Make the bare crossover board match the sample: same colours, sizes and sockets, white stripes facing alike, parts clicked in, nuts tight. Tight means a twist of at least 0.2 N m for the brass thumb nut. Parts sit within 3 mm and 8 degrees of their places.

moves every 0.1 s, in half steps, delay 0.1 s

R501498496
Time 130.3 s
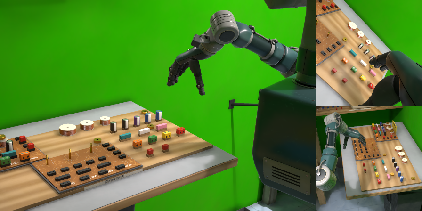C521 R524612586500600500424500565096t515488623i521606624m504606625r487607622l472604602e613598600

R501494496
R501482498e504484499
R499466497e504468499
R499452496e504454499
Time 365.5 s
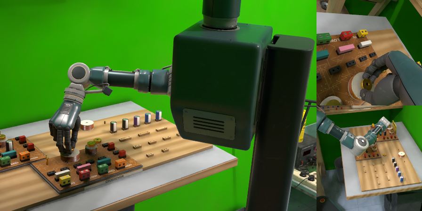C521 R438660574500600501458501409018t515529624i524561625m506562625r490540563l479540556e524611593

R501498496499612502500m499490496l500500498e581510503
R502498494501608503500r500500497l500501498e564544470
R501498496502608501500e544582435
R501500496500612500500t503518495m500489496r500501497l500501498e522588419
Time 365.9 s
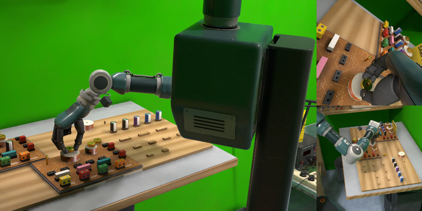C521 R438660574500600500406500465017t514529624i524561625m505562625r490540560l479540554e540615593

R501500498500616500500
R501500498502616501500
R501500498503614499500m500489495r500501499l500501498
R501500496503614499500
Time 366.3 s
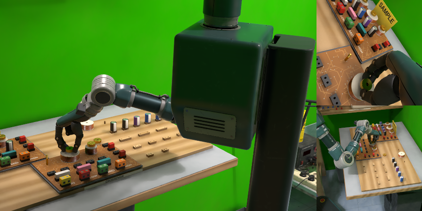C521 R438660574499600499410500543017t515529624i524561625m506561626r490541557l478541552e541632577

R501500496503616499500
R501500496503612499500t502518494r499501499
R502498494501594498500
R502498494501572498500e437500461
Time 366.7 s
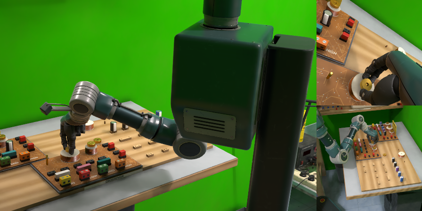C521 R438660574499600500466500594017t515529624i524561625m506561625r490542556l478542551e528641557

R502500494501542498500
hold
R502498494501504498500t502515495i499493497m500491496r500501499
Rt502517495i498492497m500490496
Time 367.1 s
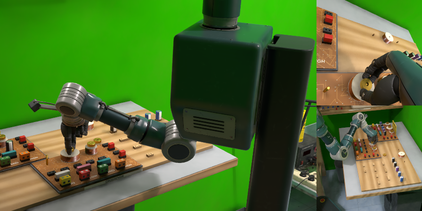C521 R438660574499600500491500600017t515529624i524561625m506561625r490542556l478542551e520641552

Ri498491497
Rt501514496i498493498m500491496
R499498497501494498500t500505499i500497499m500497499
R499498497500486500500t500499500i501500500m499500500
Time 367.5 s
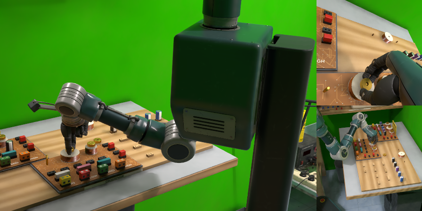C521 R438660574500600500492500600018t516529624i524562625m506562625r490543556l478542551e519641552

R499496497500470500500t500499500i500501500m500501500
R499498497500450500500t500499500i500502500m500502500e539496540
R501498498500426500500t500498500i500503500m500502500
R501500498500406500500t500495500i500506500m500506499r500499501l500500501
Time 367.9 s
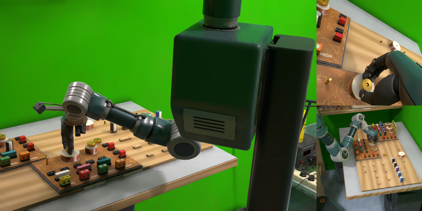C521 R438660574500600501466500594022t516527624i524564625m506564626r490543556l478542551e524641556

R503498499500394500500t500493500i500507500m500509499r500498504l500498504
R503498499500390500500t500495500m500507500r500497505l501497504e570452594
R501498496500390500500t499499500i499503500m500503500r500499506l500499504
R501498498497390501500l501500502
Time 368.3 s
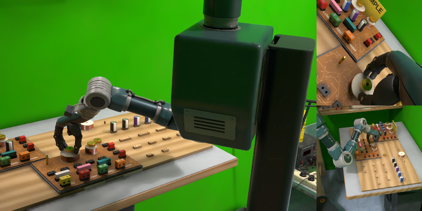C521 R438660574501600501411500546036t516521624i524571625m506572625r490540560l478539554e538635572

R501498498497392501500r500500502l500500502
R501496498497392501500r500500502
R501498498497392501500r500500502l500500502e476448547
R500498500497392501500r500500502
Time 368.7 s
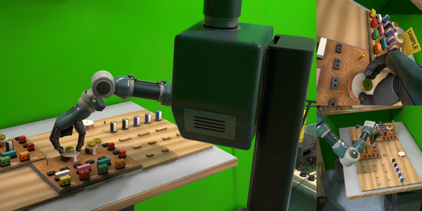C521 R438660573501600501404501471035t515522624i523571625m506572625r490540563l478539557e542621588

R500498500500390500500r500500502l501500502
R501496498500390500500
R501496496498390499500r500500501
R501498496498390499500l500500501
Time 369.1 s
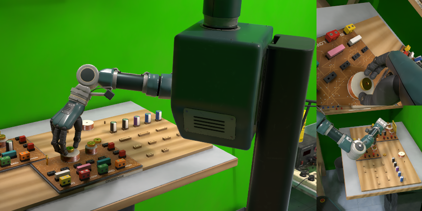C521 R438660574500600501451501413035t515522624i523571625m506572625r490540566l479539559e530615592

R501498498498390499500
R501498496501392498500
R501496496501408498500
R501496496501430498500
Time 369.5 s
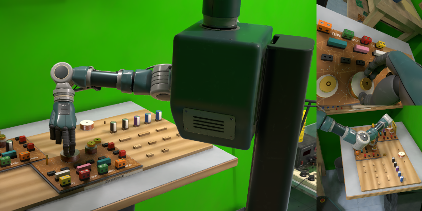C521 R438660574499600500524500403035t515522624i523571625m506572625r490540566l479539559e511611589

R503498499501460498500e463480490
R503498499501484498500
R503498499
hold
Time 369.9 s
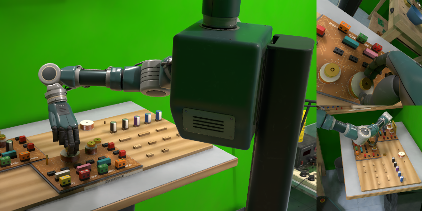C521 R438660574500600500547500412035t515522624i523571625m506572625r490540566l478539559e503607586

hold
hold
R503500497502504501500t500505500i500496500m500495500
R505500497502506501500
R504500499500508500500t500505500i500496500m500495500
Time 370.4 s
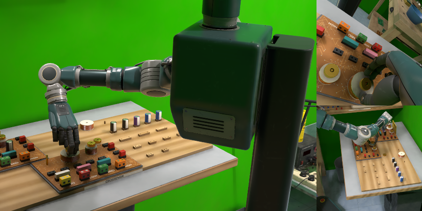C521 R438660574500600500546500411031t515524624i523569625m506570625r490540566l478539559e503607586

Rt500504500i500495500m500495500
R501500498500506500500t500504500m500495500
R503498497500506500500t500502500i500495500m500495500
R503498497500508500500t500499500i501500500m500498500
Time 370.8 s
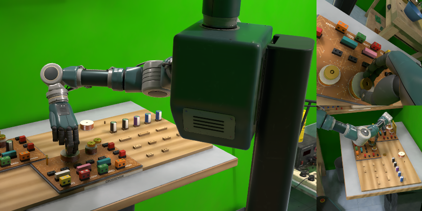C521 R438660574500600500542500409022t515528625i524565625m506564625r490540566l478539559e504607587

R503500497500510500500t501507498i500497499m500498499r500500499
R503500497500522500500t502515496i499495498m500495497r500500497l500500497
R503500497500538500500t502521493i498492497m500492496l501500497
R503498497500560500500t503519494r500500497
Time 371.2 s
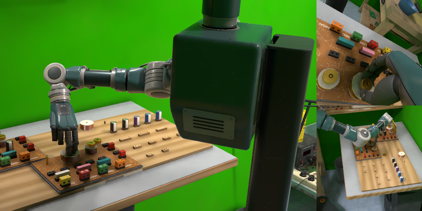C521 R438660574500600500531500405019t514528624i524563625m506563625r490540564l478539558e506608588

R501498496500580500500i499493498r500500497l501501498
R501498496501596503500l501501498
R501498496501606503500r500500497l500500498
R503498497499610502500r500500497l500500498
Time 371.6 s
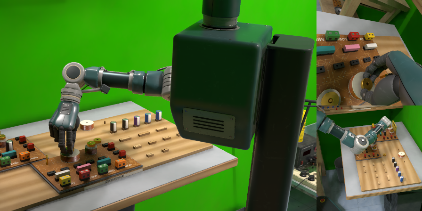C521 R439660574500600501474501404018t514530624i524563625m506563625r490540561l479540555e519612591

R501498498499612502500
R501498496499610502500t504517495i499492498m500491497r500501497l500501498
R501498496499606502500e562528484
R501498496499606502500
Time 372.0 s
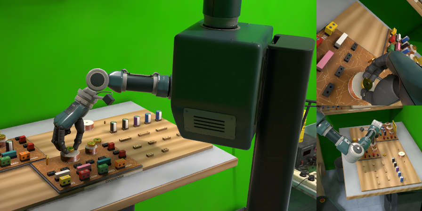C521 R439660574500600500414500450018t514530624i524563625m506563625r490540558l479541553e538615593

R499498496500606500500r500501499l500501498e524556451
R499498496502608501500
R499498496502610501500
R501498496502612501500m499491496r499502499
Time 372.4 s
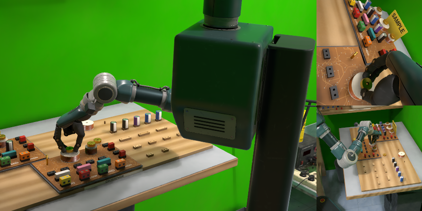C521 R439660574500600500402500522018t514530624i524563625m507563625r490542556l478542551e543625584

R501498498502612501500
R501498498502612501500
R501498498503612499500
R499498497501596498500
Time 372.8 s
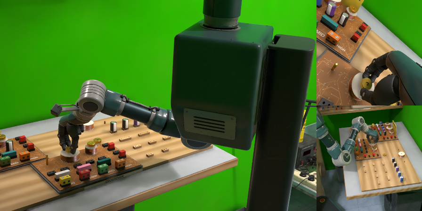C521 R439660574499600500446500584018t515530624i524563625m506563625r490543556l478542550e533638566

R499498497501574498500
R501496498503544499500
R501496498503520499500
Rt503516496i498493498m500493498
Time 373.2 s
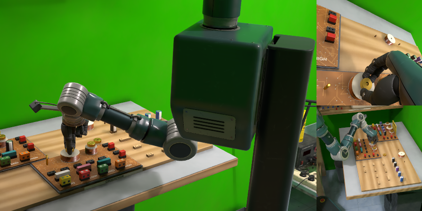C521 R438660574500600500488500599018t515530624i524562625m506562625r490543556l478542550e521641554

Rt503512497i498495498m500495498
R501498498t503510498m500496499
R501498498500496500500t501504499i500498499m500498499e503496511
R501496498500488500500t499500500i501500500m500500499
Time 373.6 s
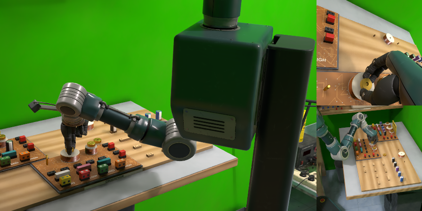C521 R438660574500600500489500599019t515529624i523563625m506563625r490543556l478542550e520640554

R501498498500472500500t500499499i501501500m500501499
R501498498500454500500t500499499i500502500m500502499
R501500498500428500500t500499499i500503500m500503500
R501500498500406500500t500497500i500505500m500505500
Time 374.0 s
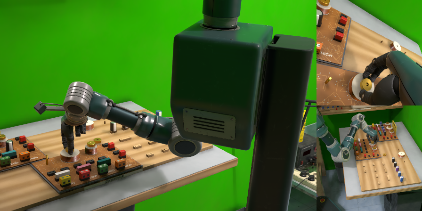C521 R438660574500600500465500594023t515527624i524564625m506564624r490543556l478542550e524640558

R503498499500392500500t500494501i500506501m500506501r500499502l500499501e578462591
R503498497500388500500t500495501m500505501r500498506l501498505
R503498497499388502500t500498500i499503500r500498504l501497505
R501498496497390501500r500499507l501499506
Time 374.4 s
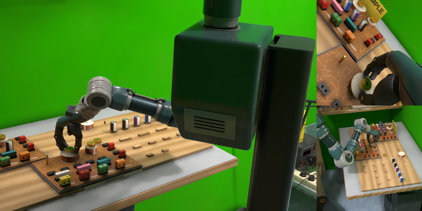C521 R438660574501600501410500544034t515522625i524571626m506571625r490541559l478540553e538633575

R501498498497392501500r500499505
R501498498497394501500
R500496500497396501500r500500502l500500502e476452543
R501496498498396499500
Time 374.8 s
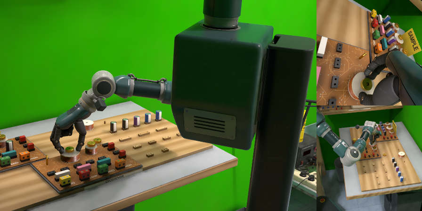C521 R438660574500600501405501470034t515522624i524571625m506571625r490540565l479540558e542619590

R499498497498392499500
R499498496498390499500
R501498496497390501500
R501498496498390499500
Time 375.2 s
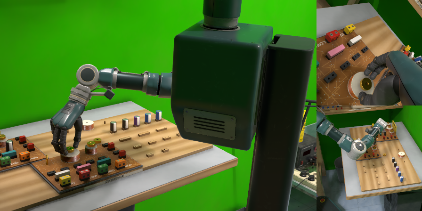C521 R438660574500600501451501413034t515522624i524572625m506571625r490541566l478539559e530614593

R501498496501388498500
R501498496501388498500
R501498496501402498500
R503496497501422498500e432466482
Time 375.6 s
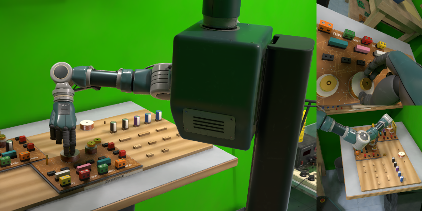C521 R438660574499600500526500403034t515522624i524572625m506571625r490541566l478539559e510610589

R503496497501450498500
R503498499501478498500
R503500497501494498500
hold
